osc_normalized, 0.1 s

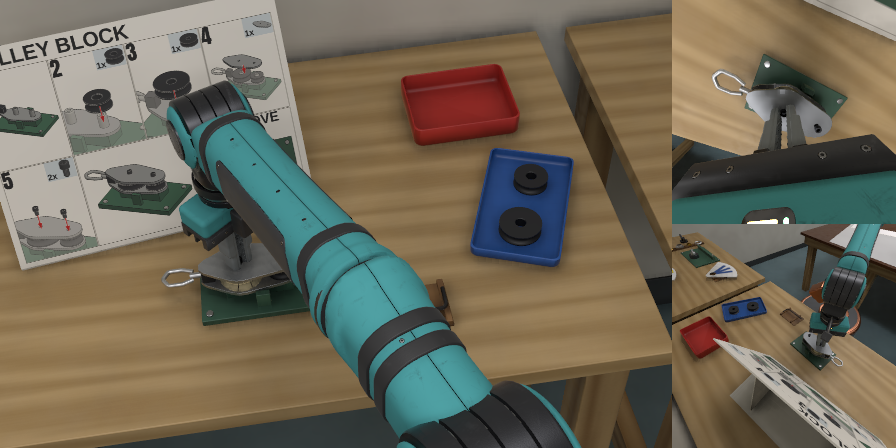R 582 -505 913, 0 0 -100, -44 -90 0, 9. Base. Camera 154 231 1877, 25 -63 -74, -95 -30 -6

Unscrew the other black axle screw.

[-0.001, -0.002, 0.000, 0.001, 0.001, 0.321, 1.00, 0.000, 0.000, 0.000]
